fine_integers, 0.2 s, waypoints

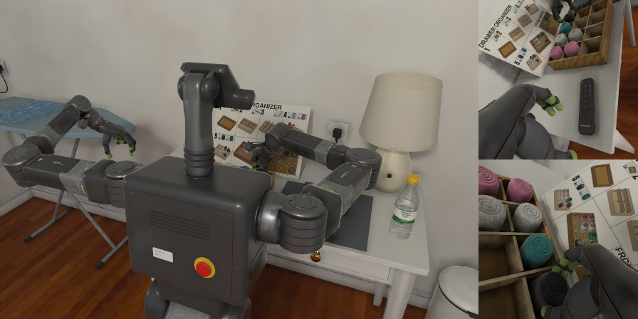R 563 42 76, 0 0 -100, 71 70 0, 45, tips 15 15 124, 24 76 125, 6 74 125, -10 43 56, -22 42 51. L 377 546 167, 0 0 -100, -64 77 0, 61, tips 15 -9 125, 24 -85 126, 6 -85 126, -10 -40 66, -21 -39 60. Camera -473 -321 738, 80 35 -48, 38 -92 -4
56303,4198,7606,-12113,-28951,57,4474,1523,1533,12440,2407,7574,12518,637,7441,12523,-983,4289,5569,-2210,4185,5052,37650,54552,16665,-10725,29499,-61,6131,1493,-852,12456,2409,-8477,12552,643,-8488,12550,-975,-3993,6604,-2133,-3920,5967

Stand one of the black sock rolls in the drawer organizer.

56293,4258,7486,-12111,-28946,55,3017,1571,2741,12307,2280,6918,12429,629,6870,12381,-992,4306,5554,-2182,4186,5044,37650,54536,16673,-10723,29500,-59,6165,1501,-781,12456,2407,-8418,12551,645,-8472,12547,-975,-3994,6555,-2134,-3956,5898
